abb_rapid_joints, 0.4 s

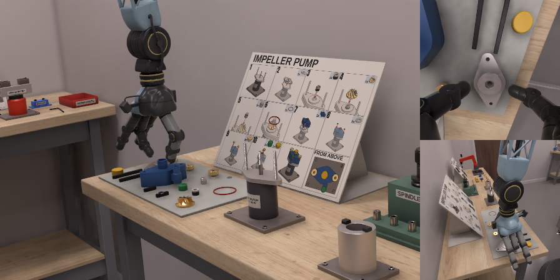R joints 4 49 4 120 -20 11 -96, 590 -1 889, 0 0 -100, -42 91 0, 59, tips 0 -43 169, 30 124 157, 0 39 168, -30 124 157. Torso joints 679. Base. Camera 226 -1652 1334, 28 93 -24, 95 -31 -8
MoveAbsJ [3.9,49.5,4.5,120.4,-19.7,10.9,-96.3], vmax, fine, tool0;
g_MoveTo 59.5;
Set_thumb [0.0,-43.3,168.6];
Set_index [30.3,124.4,157.0];
Set_middle [0.0,39.4,168.3];
Set_ring [-30.3,124.4,157.0];
Set_torso [679.4];
Set_base [0.0,0.0,0.0];

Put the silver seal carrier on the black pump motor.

MoveAbsJ [3.7,50.2,4.2,120.2,-19.6,10.5,-95.9], vmax, fine, tool0;
g_MoveTo 54.4;
Set_thumb [0.0,-40.7,168.8];
Set_index [30.3,122.5,158.7];
Set_middle [0.0,35.0,168.1];
Set_ring [-30.3,122.6,158.5];
